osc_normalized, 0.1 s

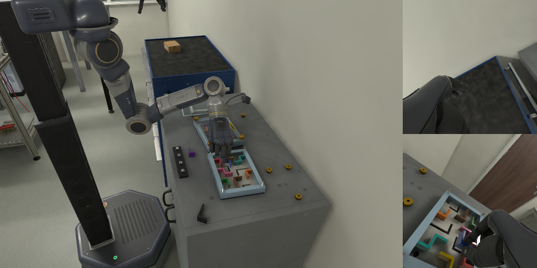R 380 -428 53, -1 -9 -100, -34 -94 9, 0, tips 15 40 124, 16 56 126, 7 44 65, -10 41 58, -21 41 53. L 398 311 383, 0 0 -100, -100 0 0, 96, tips 15 12 123, 21 -106 124, 4 -106 125, -13 -107 122, -28 -104 102. Base. Camera 17 -979 643, 36 72 -60, 90 -44 0

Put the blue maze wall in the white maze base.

[0.000, 0.001, -0.022, 0.000, 0.000, 0.000, 1.00, 0.000, 0.000, 0.000, 0.000, 0.000, 0.000, 0.000, 0.000, 0.000, 0.000, 0.000, 0.000, 0.000, 0.000, 0.000, 0.000, 0.000, 0.000, 0.000, 0.000, 0.000, -1.00, 0.000, 0.000, 0.000, 0.000, 0.000, 0.000, 0.000, 0.000, 0.000, 0.000, 0.000, 0.000, 0.000, 0.000, 0.000, 0.000, 0.000, 0.000]
